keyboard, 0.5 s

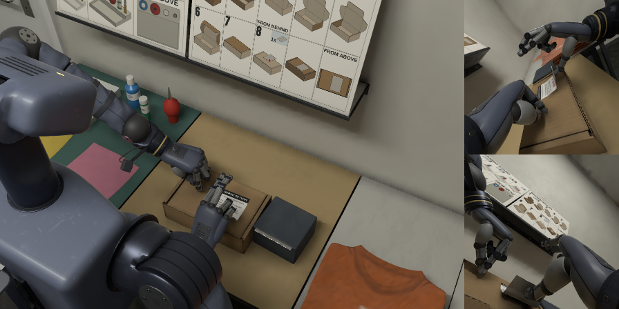R -43 985 707, 44 32 84, 15 -95 28, 96, tips 16 -8 122, 23 105 125, 7 106 126, -10 40 66, -21 39 60. L -105 1050 790, 32 94 -12, -88 34 32, 0, tips 7 -45 123, 18 -46 124, 6 -43 74, -10 -41 66, -21 -39 59. Base. Camera 1135, -2 76 65, 100 2 0

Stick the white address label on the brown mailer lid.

L> f4
